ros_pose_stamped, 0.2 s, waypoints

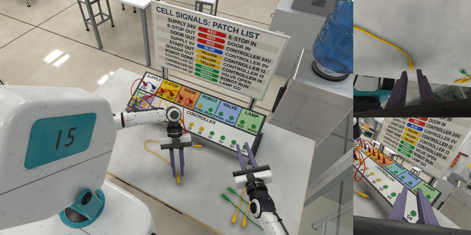R 571 -282 172, 85 49 -17, 52 -80 29, 23. L 403 -80 44, -56 -39 -73, 57 -82 0, 23. Base. Camera 15 -272 981, 55 29 -79, 47 -88 0
right_pose: {position: {x: 0.5708, y: -0.2820, z: 0.1722}, orientation: {x: -0.702, y: -0.305, z: -0.639, w: 0.075}}
right_gripper: {position: 0.0232}
left_pose: {position: {x: 0.4034, y: -0.0800, z: 0.0445}, orientation: {x: 0.887, y: 0.278, z: -0.350, w: 0.111}}
left_gripper: {position: 0.0235}
base: {forward: 0.0000, left: 0.0000, turn_left: 0.000}

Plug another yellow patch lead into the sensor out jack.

right_pose: {position: {x: 0.5709, y: -0.2823, z: 0.1722}, orientation: {x: -0.702, y: -0.305, z: -0.639, w: 0.074}}
left_pose: {position: {x: 0.3974, y: -0.0833, z: 0.0255}, orientation: {x: 0.886, y: 0.281, z: -0.351, w: 0.111}}
base: {forward: -0.0002, left: -0.0001, turn_left: 0.000}
